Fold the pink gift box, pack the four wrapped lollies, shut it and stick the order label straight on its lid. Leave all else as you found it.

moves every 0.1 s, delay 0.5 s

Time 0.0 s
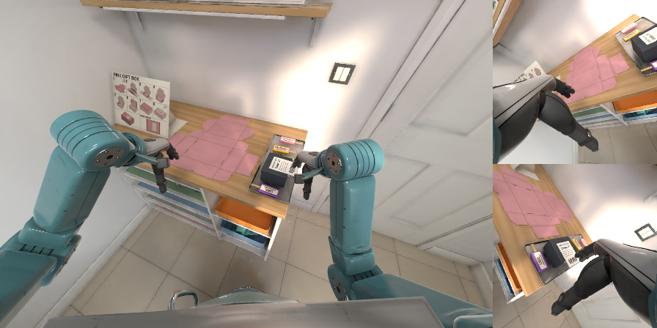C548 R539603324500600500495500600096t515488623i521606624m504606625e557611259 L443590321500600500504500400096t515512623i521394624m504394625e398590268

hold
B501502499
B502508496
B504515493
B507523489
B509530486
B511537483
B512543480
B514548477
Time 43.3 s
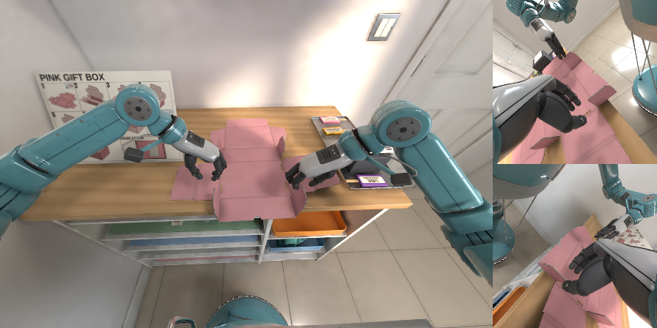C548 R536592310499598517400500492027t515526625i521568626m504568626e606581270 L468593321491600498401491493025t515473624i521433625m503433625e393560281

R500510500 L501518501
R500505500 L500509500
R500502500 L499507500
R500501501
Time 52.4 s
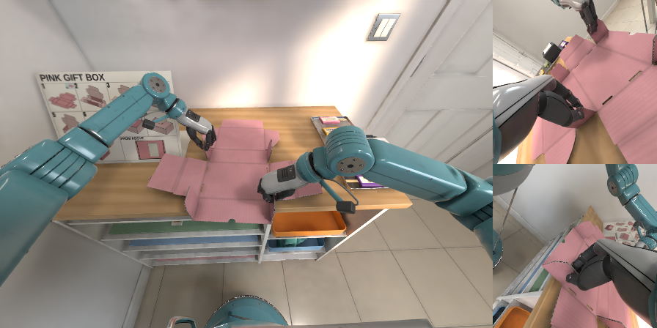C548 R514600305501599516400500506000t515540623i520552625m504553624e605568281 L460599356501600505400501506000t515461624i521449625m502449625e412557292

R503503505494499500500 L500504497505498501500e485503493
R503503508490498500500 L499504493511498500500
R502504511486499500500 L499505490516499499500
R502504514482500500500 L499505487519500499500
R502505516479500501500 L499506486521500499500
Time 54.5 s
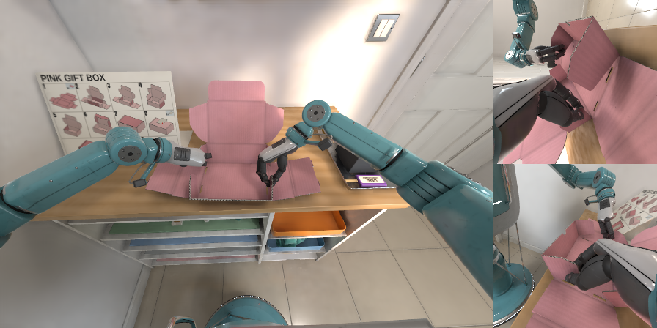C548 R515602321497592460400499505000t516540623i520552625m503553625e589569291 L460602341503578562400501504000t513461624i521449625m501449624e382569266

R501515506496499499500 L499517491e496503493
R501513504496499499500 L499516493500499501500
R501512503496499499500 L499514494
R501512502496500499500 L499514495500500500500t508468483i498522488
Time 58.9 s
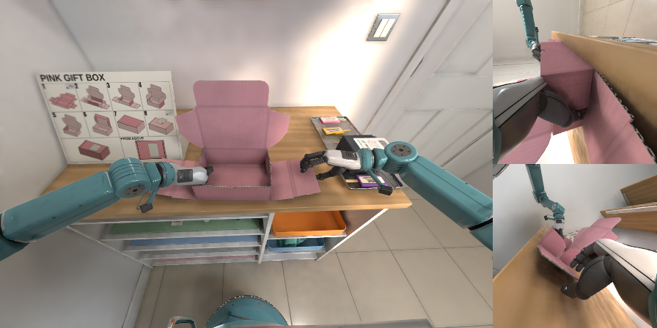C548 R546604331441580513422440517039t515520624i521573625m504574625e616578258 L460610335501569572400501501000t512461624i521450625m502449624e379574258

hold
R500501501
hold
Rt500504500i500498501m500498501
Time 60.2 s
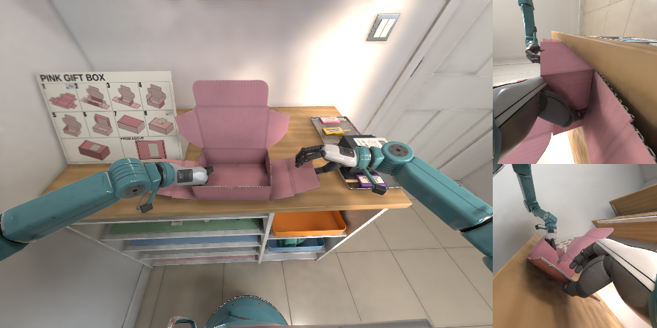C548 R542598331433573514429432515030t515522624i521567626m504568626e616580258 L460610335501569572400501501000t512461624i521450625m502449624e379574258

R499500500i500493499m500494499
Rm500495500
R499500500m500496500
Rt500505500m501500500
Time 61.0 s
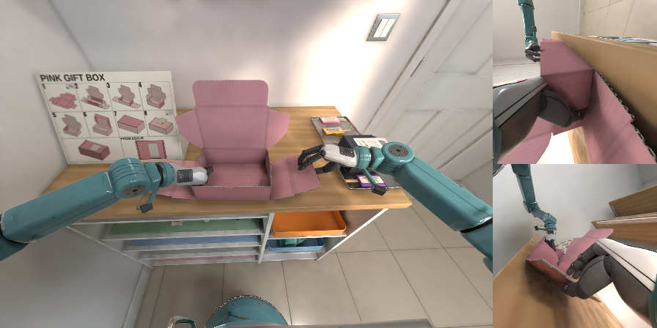C548 R541597331433572514429431515016t515521624i521551625m504553625e616580257 L460610335501569572400501501000t512461624i521450625m502449624e379574258

R475480502498494492500t504526489i498481490m500493497
R471482502498494488500i498480490e493482528
R469486502498494485500i497479489m501491497
R469490502498494483500t504526489i497479488
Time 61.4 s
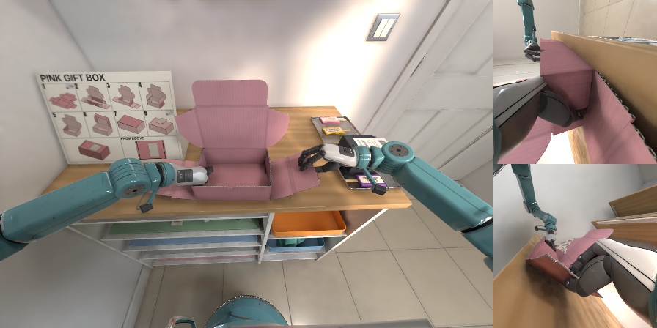C548 R540595330433573514428432514000t515533622i520545623m505549622e615579259 L460610335501569572400501501000t512461624i521450625m502449624e379574258

R468493502498495483500
R468497502498496483500
R470500502499497484500
R481503502499498489500
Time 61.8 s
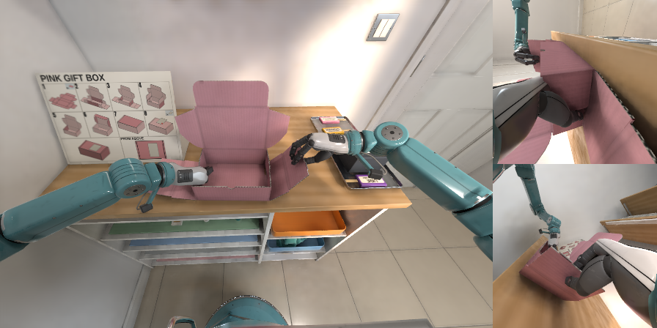C548 R530587331443582507419443509000t515534622i521545624m504548623e612572270 L460610335501569572400500500000t512461624i521450625m502449624e379574258

R492505501
hold
hold
hold
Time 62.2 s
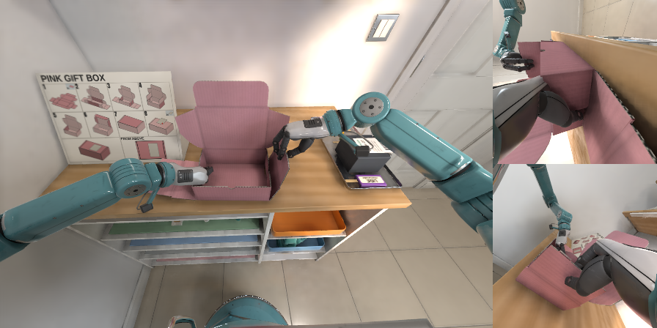C548 R519583331465594502407465504000t515534622i521545624m503547623e603565284 L460610335501569572400500500000t512461624i521450625m502449624e379575259

R500505501500501501500t501514496i498489495m501496498
R501505501500502502500t500501500i500499500m500499500
R501505501499502503500t500499500i499501500m500501500
R501505500499501503500t500499500m500502500
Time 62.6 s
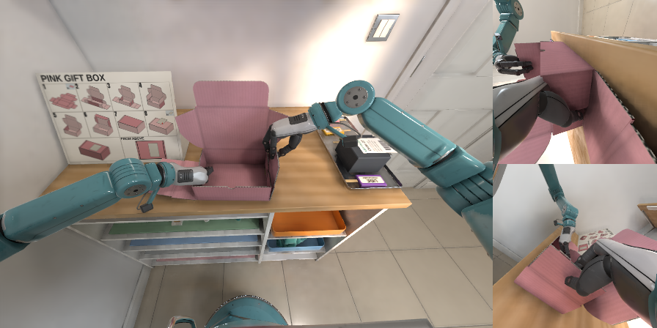C548 R516583331471596501404471503000t515534622i521545624m503547623e602564285 L460610335501569572400500500000t512461624i521450625m502449624e379574259

R501503500500501503500t500499500i500502501m500503500
R503503500500502503500t500499499i500506502m499503500
R512504500500503508500t501493500i501519502m499513501
R523504500501503514500t501485501i500524500m500519501
R530506501502504517500t501482501i500521499m501515501
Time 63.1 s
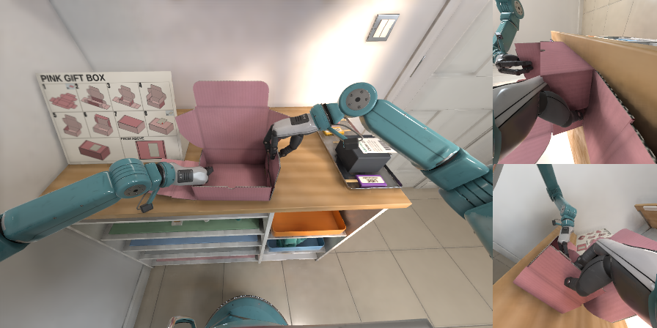C548 R516583331469595502405469506001t515531623i521546624m503548623e603565284 L460610335501569572400500500000t512461624i521450625m502449624e379574258

R532507501502505518500t500484501m502512501
R534509500502505518500t500493501e518513466
R537512500502505517500t500502500
R541514501503506514500t500506500
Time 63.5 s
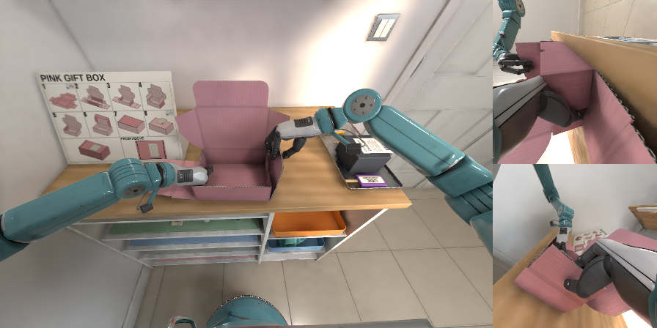C548 R520584330461592504409460508016t515526623i521556626m502557624e609568277 L460610335501569572400501501000t512461624i521450625m502449624e379574258

R545514502502507510500t500507500
R546512502501506507500t500506500
R541511500501504505500t500505500
R523518496501503504500t500505500e498513485
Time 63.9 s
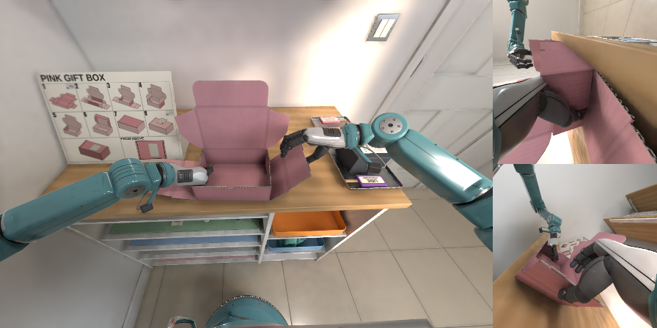C548 R533586330439578510423438513049t515509624i521573625m504572625e616574263 L460610335501569572400501501000t512461624i521450625m502449624e379574258

R503525493501501505500e489524488
R487525494501500505500e483528493
R478519498501500505500
R471510500501499504500
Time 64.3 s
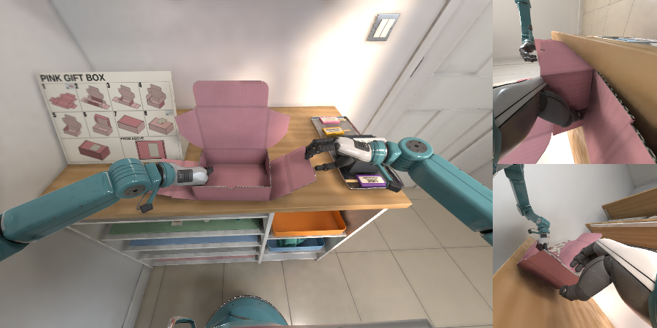C548 R552591331429568519434427517041t515517624i521573625m504572625e620577252 L460610335501569572400501501000t512461624i521450625m502449624e379574258

R468502501501499503500
R469493501501498502500
R471488501500497502500
R472487501500496501500
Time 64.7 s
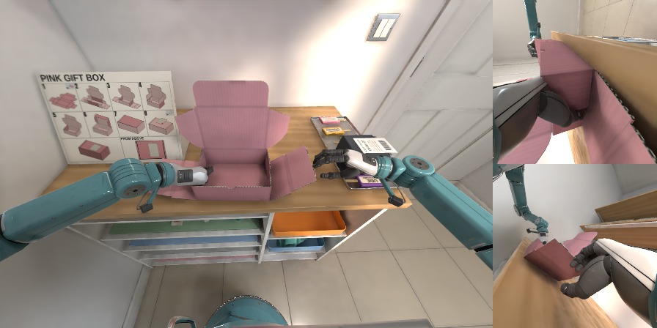C548 R552600329425562521440422517037t516520624i521573625m504572625e614587249 L460610335501569572400500501000t512461624i521450625m502449624e379574258

R474488502500496500500e495499514
R475490502500495500500e495498515
R476492502500495500500
R477494502500495500500
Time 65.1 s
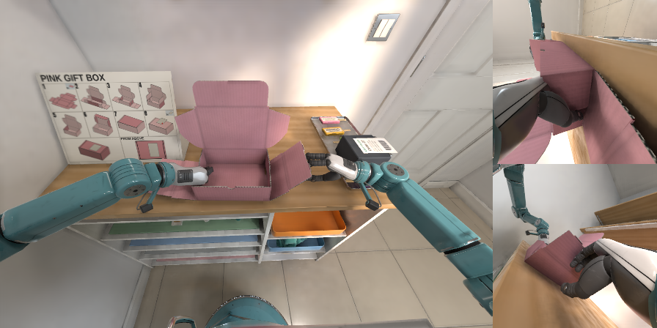C548 R540599329421558520443419514037t516521624i521573625m504572625e609591252 L460610335501569572400501501000t512461624i521450625m502449624e379574258

R480496502500495500500
R482498503500495500500i500501501
R483501503500496499500
R483503502500495496500
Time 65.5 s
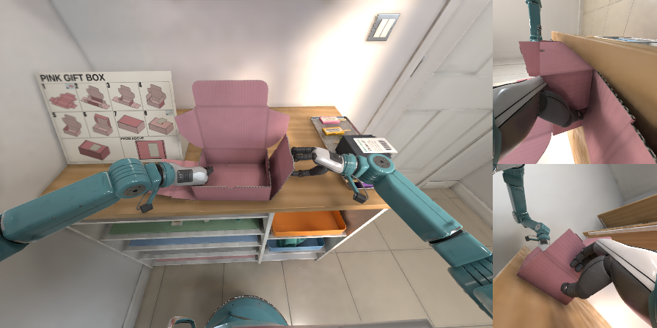C548 R529594329420558515443418511037t516521624i521573625m504572625e606591258 L460610335501569572400501501000t512461624i521450625m502449624e379574258

R483505502499494492500i500504501
R484507502499495487500i500506501
R487509502499496483500i500506501
R492509502499497481500
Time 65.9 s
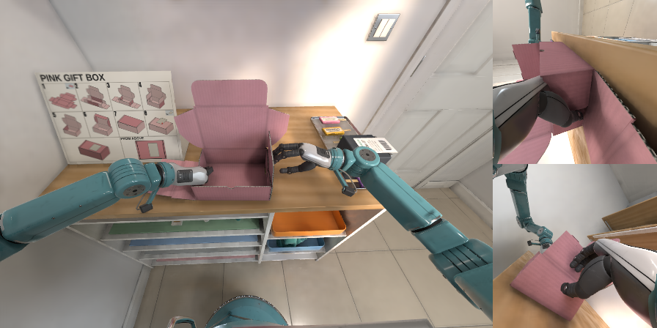C548 R521593329419558509443418506036t516521624i521570625m504572625e601592263 L460610335501569572400501501000t512461624i521450625m502449624e379574258

R495507501499498481500i501500500e504478517
R496505501500499481500i500498500e504478516
R497505501500500481500m500500501e502479516
R498504501499500481500
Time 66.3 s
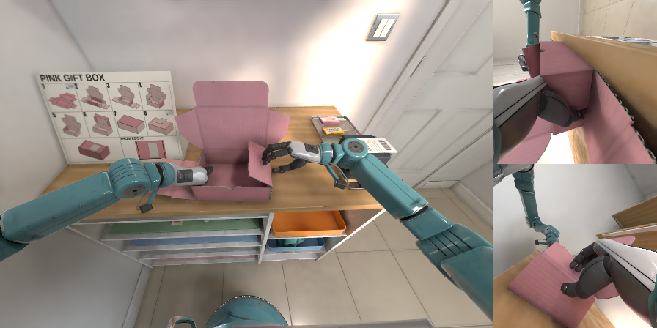C548 R515595330427568503432427502037t516521624i521573626m504572625e600587271 L460610335501569572400500500000t512461624i521450625m502449624e379574258

R499503501499500481500
R500503501500500482500i500499499
R501505501500500483500
R501504501500500488500
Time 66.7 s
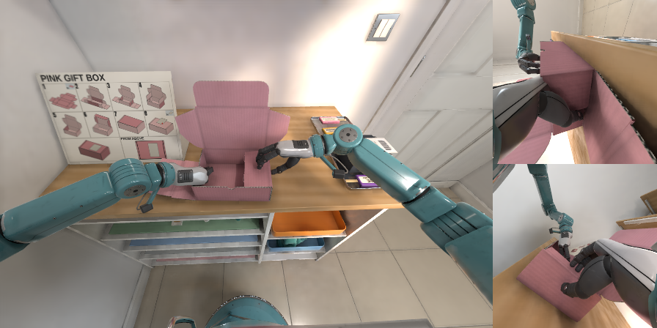C548 R514598330448586501414448500037t516521624i521573626m504573625e601579278 L460610335501569572400500500000t512461624i521450625m502449624e379575258

Rm500498500
hold
Ri500498500m500497500
hold
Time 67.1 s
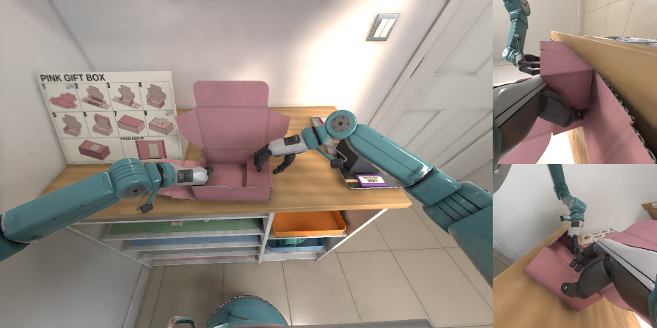C548 R514599330472596501404472501038t516521624i521573625m504574626e599571284 L460610335501569572400500500000t512461624i521450625m502449624e379575258

R500503501499500499500
R498507502499499495500i500497500m500497499
R496512503500499490500m500497499
R496515502500499487500m500497499
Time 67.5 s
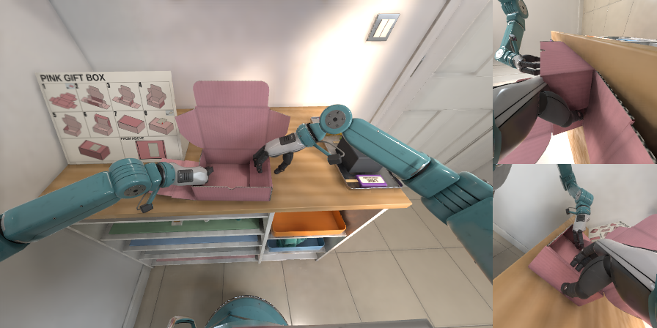C548 R515599330480598501402480501038t516521624i521574625m504574626e599570285 L460610335501569572400500500000t512461624i521450625m502449624e379574258

R497514502500499487500
R498513501499499488500
R498511501500500490500m500499500
R499507500500500494500i500499500
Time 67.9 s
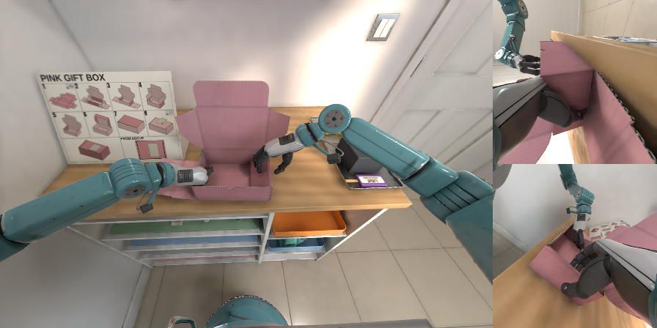C548 R514600330484599500401484500037t516521624i521572625m504573625e596569287 L460610335501569572400500500000t512461624i521450625m502449624e379575258

R500503500
Rm500500501
hold
Rt500502500i500499500
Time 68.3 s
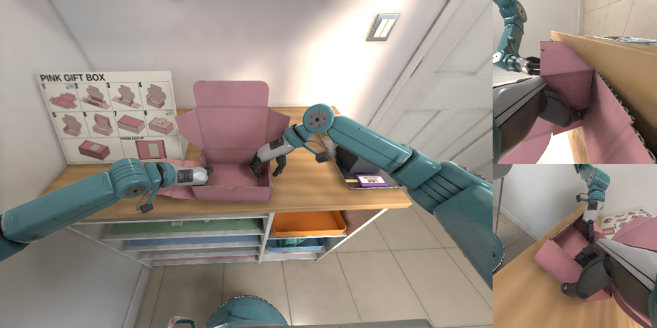C548 R514605331502600500400502499036t516521624i521572625m504571625e592567291 L460610335501569572400500500000t512461624i521450625m502449624e379574258

R501502500500500501500t500504500m500500499
R501502500500500503500t499504500i500499500m500500499
R502502500499500504500t499504500i500499500
R502501500499500504500t500504500i500499500m500501500
R502501501500500504500i500499500
R502501501500500505500t500503500
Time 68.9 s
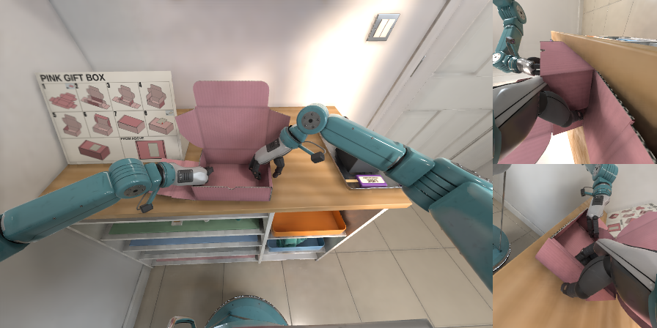C548 R514606331505600500400505499036t516522624i521572625m504572626e591567291 L460610335501569572400500500000t512461624i521450625m502449624e379574258

R501501501500500505500t500503500
R501500501500500505500t500503500
R501499501500500506500t500503500
R501499501500500506500
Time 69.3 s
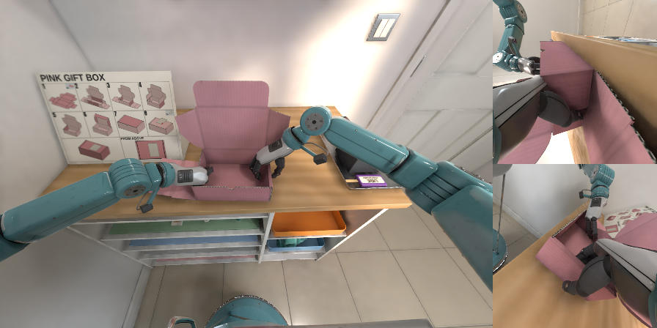C548 R514606330500600500400500499032t515527624i521573626m504574625e593569289 L460610335501569572400500500000t512461624i521450625m502449624e379574258

R502499501500500506500t500502500
R501499501500500505500t500502500
R500500501500500500500t500502500
R499501501500500495500t500502500
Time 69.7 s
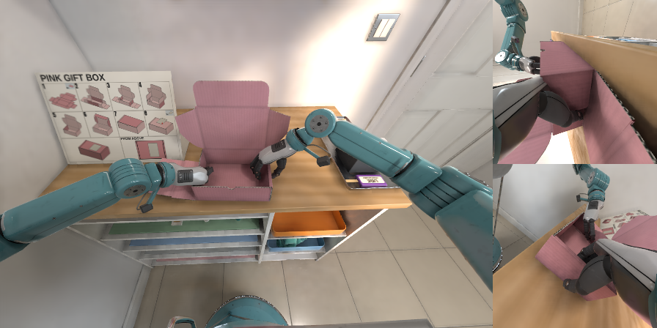C548 R515606330493600500400493499029t515530624i521574626m504574625e595570287 L460610335501569572400500500000t512461624i521450625m502449624e379574258

R499501501500500493500t499502500
R499501501500500493500t499502500
R499502500500500493500t500502500
R499502500500500493500t500503500e495492507
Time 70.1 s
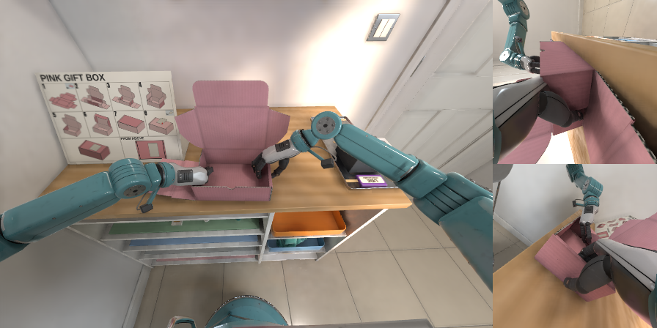C548 R515606331486599500401486499027t516533624i521574626m504574625e596572286 L460610335501569572400501501000t512461624i521450625m502449624e379574258

hold
R500502501t501509496i500491498m500496499
Rt503521491i499482496m500492498
Rt504530485i499475493m500488497
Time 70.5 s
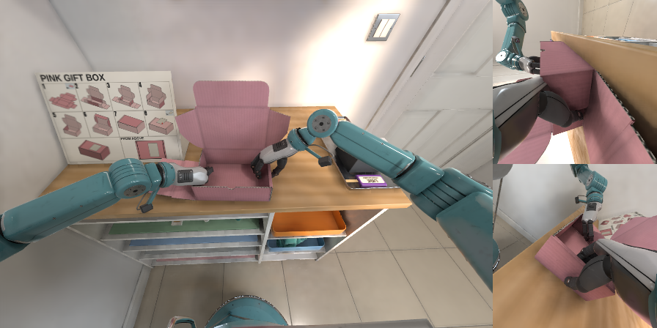C548 R515606331495600501400495499024t515535624i521574626m504574625e594569288 L460610335501569572400500500000t512461624i521450625m502449624e379574258

Ri499477493
Rt504530485i499478493
hold
hold
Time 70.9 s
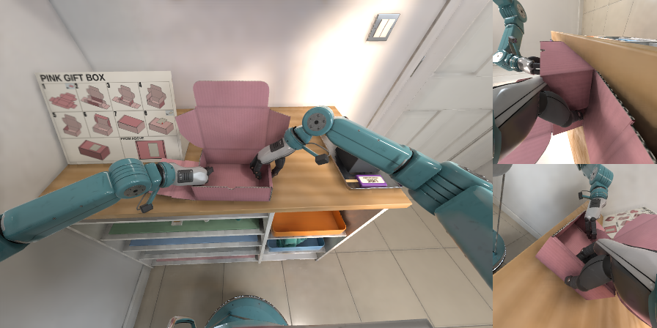C548 R515606331500600501400500499021t515537624i521573625m504573625e594568289 L460610335501569572400500500000t512461624i521450625m502449624e379574258

hold
hold
Rt504526487m500496499
hold
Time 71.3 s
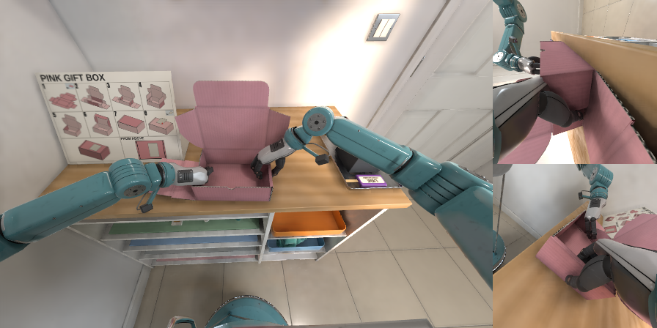C548 R515606330500600501400500499015t515539623i521569625m504569624e594568289 L460610335501569572400500500000t512461624i521450625m502449624e379574258

hold
L497511499500500500500t504480492i498513494m502507497
Ri500486496m501497499 L497509498t501496499i500502499m501501500
Rt503524487 L497506498500499501500t500501500i501499500m500499500
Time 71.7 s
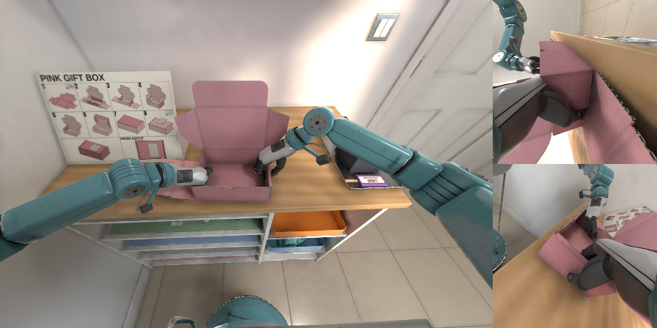C548 R516607331500600501400500500004t515544621i520562623m504564622e594568289 L460610335501569572400500500000t512462624i521450625m502449624e379574258

Rt503525487i500483495m500494498 L497504498500499501500t501501500i502499500m500499500
L498503498499499500500t501501500i501498500m499498500
L498501499t501501500i500497500m499497500
Rt503525487i499482493m500493497 L498499499498499500500t502506500i500489501m500491500
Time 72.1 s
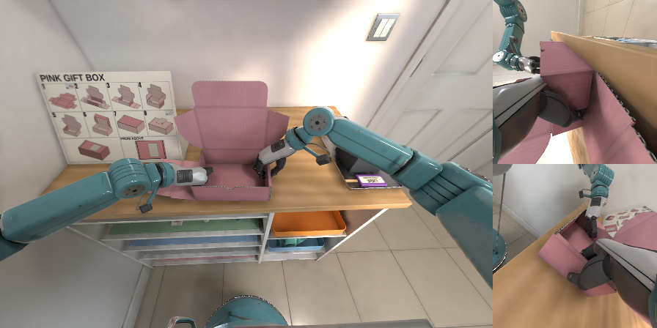C548 R515607331500600501400500500004t515545622i520563624m504564623e594568289 L460610334501570571400501500000t512462624i520449625m502449625e379574258

L499495498498499500500t503513499i500484499m501486500
L499484496495500500500t502516500i500481500m501484501
L498473494490500500500t501511500i500487500m502487500
L498467495486500500500t500504501
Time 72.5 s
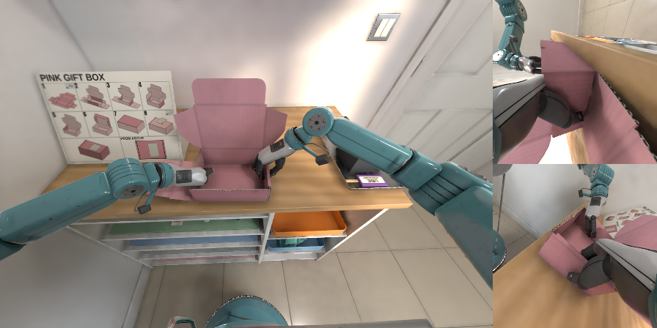C548 R515606330500600501400500500004t515545622i521563625m504564623e594568289 L459610333499571570400500499003t512465624i521448625m501447625e379574258

L498467497483500499500m502497500
L496470499482500498500
L493475499482500496500
Rt503524487m501492496 L487483501483499493500
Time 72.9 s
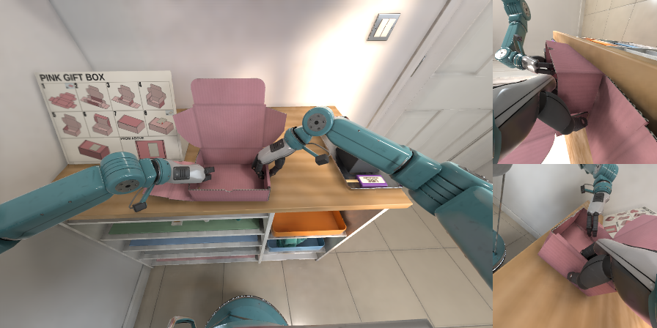C548 R515606330500600501400500499004t515545622i521563625m504564623e594568289 L459604331499577564400500498036t515480624i521428625m502429625e378570260

L482490502484498490500
L479494503486498488500
L478496502487498487500
L477498502487498487500
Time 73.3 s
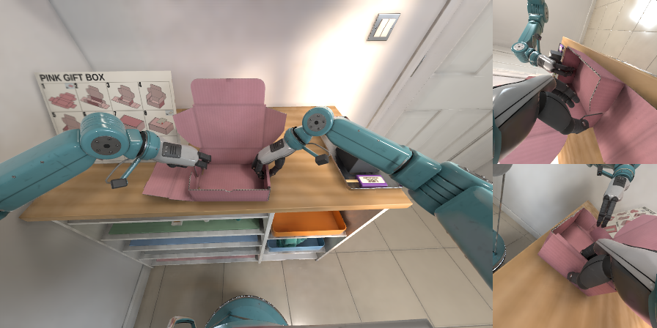C548 R515606330500600501400500499004t515545622i521563625m504564623e594568289 L457591329501590543400503498039t515480625i521426625m504426625e379562266

L475499503487498486500
L470501502489497485500
L465505501491497485500
L458512500496497484500
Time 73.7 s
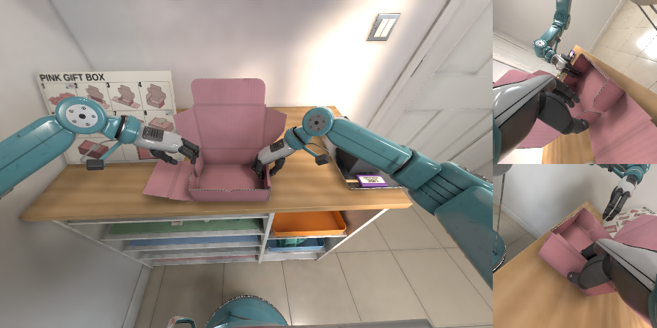C548 R515606330500600501400500499004t515545622i521563625m504564623e594568289 L449588329516596523402518493039t515480625i521426625m504426625e377562263

L454519500500496483500e493509479
L462528500502496487500e496511484
L476534500502497491500e502514492
L494536500
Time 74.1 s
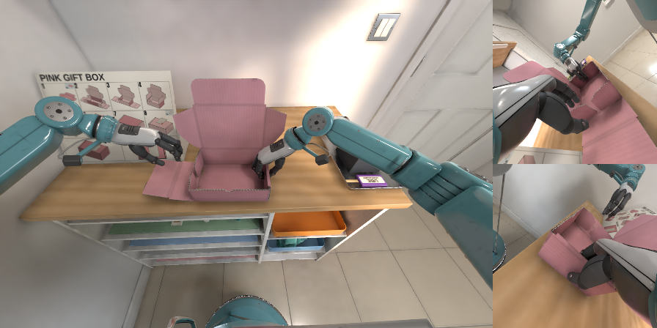C548 R515606330500600501400500499004t515545622i521563625m504564623e594568289 L437588329537593509408537485039t515480625i521426625m504426625e375564259

Rt503523488m500491496 L507530500500500498500
L517514500501500496500
L522497500501500494500
L520483500502500492500
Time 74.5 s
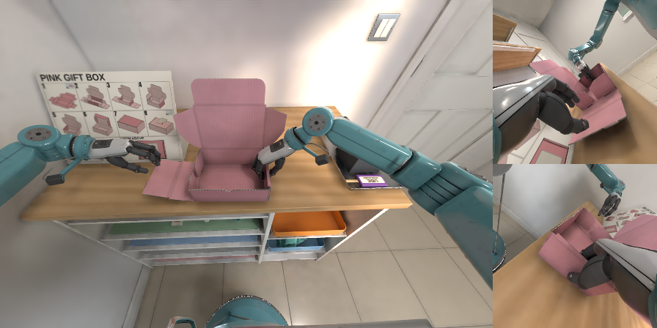C548 R515606330500600500400500499004t515545622i521563625m504564623e594568289 L423598329554583512419555482039t515480625i521426625m504426625e374569252

L515477500502500490500
L508484499502500493500
hold
L500499500t501500499
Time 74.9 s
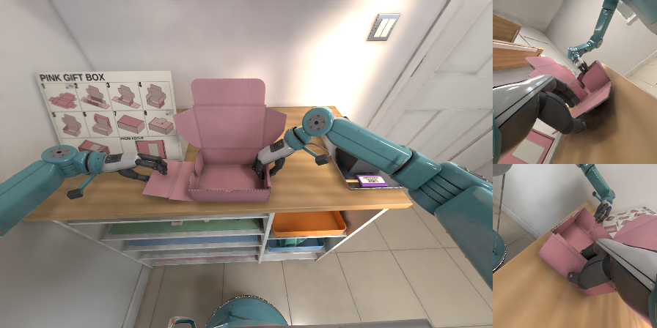C548 R515607330500600500400500499004t515545622i521563624m504564623e594568289 L428605329559579513423561482039t515480625i521426625m504426625e376574252

hold
hold
hold
Lt500496500i500504500m500505500
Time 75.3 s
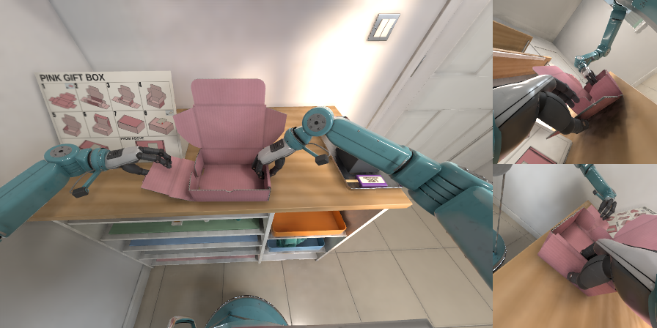C548 R515607330500600500400500499004t515545622i521563624m504564623e594568289 L433598329566573515429568484039t515480625i521426625m504426625e376575252

Rt503523489i500483494m501490495 L501500500
L501499499500500499500i500504500m500505500
L501499499t500503500i500504500m500505500
Li500504500m500505500
Li500504500m500505500
L501499499i500504500m500505500
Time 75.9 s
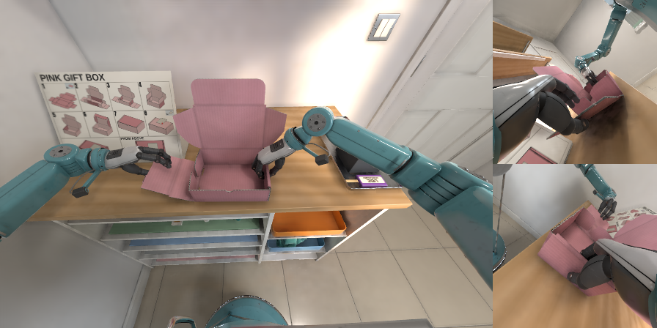C548 R515607330500600500400500499004t515545622i521563624m504564623e594568289 L433598329566573515429568484033t516478624i521429625m504430625e377575252

Li500504500m500505500
Li500504500m500505500
Li500504500m500505500
L501499500500500499500i500504500m500505500
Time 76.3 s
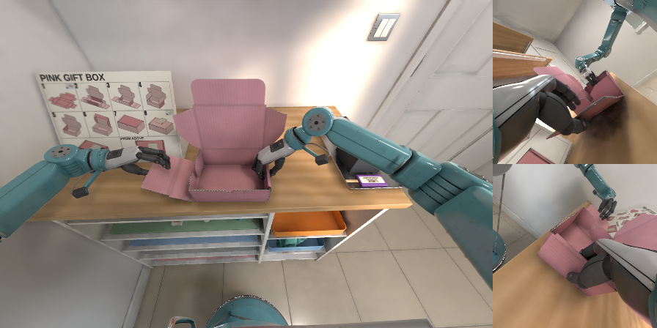C548 R515607330500600500400500500004t516545623i522563625m505564623e594568289 L433598329567573515429569484031t515480624i521434625m504436625e376576251

Li500504500m500505500
L501499499i500505500m500505500
L501498499i500505500m500504500
L506494499500501501500i500505500
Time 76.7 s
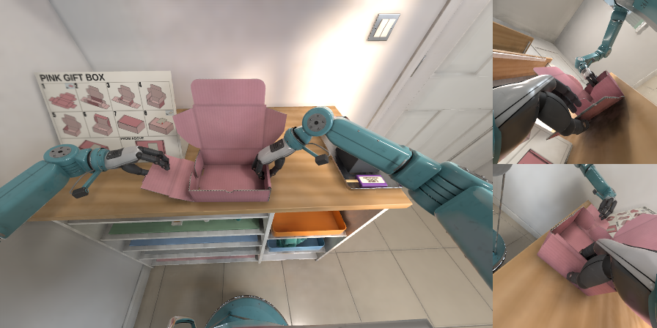C548 R515607330500600500400500499004t516545623i522563625m505563623e594568289 L433598329567573515429569484026t515481624i521439625m504442625e376575251

L512488500500503502500i500505500
L519483500499505505500t500493500i500502499m500501499
L524480501498506509500t501482497i499507496m500504497e501486516
L527481502498506513500t502471493i499513493m500508496e502483520
